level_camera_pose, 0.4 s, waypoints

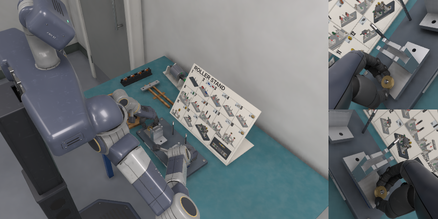R 83 1074 726, 0 100 0, 40 0 92, 18, tips 15 33 123, 25 66 125, 5 65 125, -10 40 64, -21 39 57. L -74 1078 935, 1 100 1, -97 1 -24, 16, tips 9 -34 123, 25 -68 127, 6 -62 124, -10 -43 56, -22 -42 51. Base. Camera 1130, 0 71 70, 100 0 0
R521769431500600500540500592018t500500500i500500500m500500500r500500500l500500500 L481769484501600501403501476016t500500500i500500500m500500500r500500500l500500500 B500500500

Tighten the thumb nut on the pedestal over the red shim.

R520769431500600500577500564000t506534483i496478492m500479490r500500495l501500497 L481770482500600500403500477000t502485495i498513497m500508497l501500501
